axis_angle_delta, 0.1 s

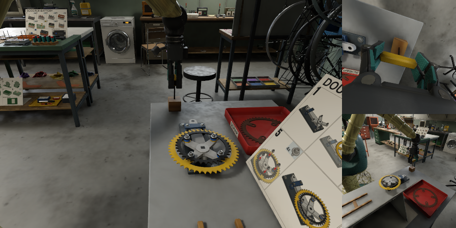R 780 -286 1004, 0 -1 -100, 82 58 0, 79. Base. Camera 75 -714 1312, 74 47 -48, 53 -85 0

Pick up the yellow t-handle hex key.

position: 0.0 0.0 2.2; rotation: 1.00 0.03 -0.03 0.5; gripper: 6.9
base: 0.0 0.0 0.0
